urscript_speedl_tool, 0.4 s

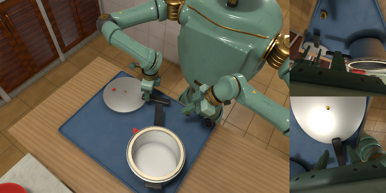R 24 772 589, 0 100 0, 28 0 96, 56. L 161 700 448, -60 80 6, -10 0 -99, 0. Base. Camera 846, 0 80 59, 100 0 0

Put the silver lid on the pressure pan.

speedl(in_tool([0.004, 0.002, 0.092, 0.00, 0.00, 0.00]), a=5) # right
rq_move(124) # right
speedl(in_tool([0.000, 0.000, 0.000, 0.00, 0.00, 0.00]), a=5) # left
rq_move(254) # left
set_base([0.000, 0.000, 0.000])
